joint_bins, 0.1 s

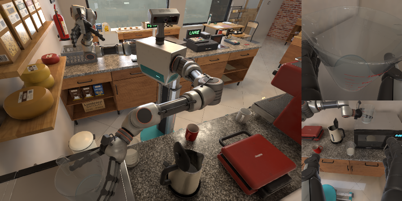R joints 83 32 -25 115 100 -83 101, 525 -83 587, 25 87 -42, 96 -27 2, 126, tips 0 -75 145, 23 74 147, 0 74 147, -23 74 147. L joints 109 52 -107 71 -130 33 -35, 843 472 368, 94 16 -31, 17 -99 0, 126, tips 0 77 145, 23 -74 146, 0 -74 147, -23 -74 147. Torso joints 742. Base. Camera 841 726 824, -54 -56 -63, -72 69 1

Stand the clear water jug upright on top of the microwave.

128 128 128 128 128 128 128 255 128 128 128 128 128 128 128 128 128 128 128 128 129 130 128 132 126 130 129 255 128 128 128 128 128 128 128 128 128 128 128 128 128 128 128 128
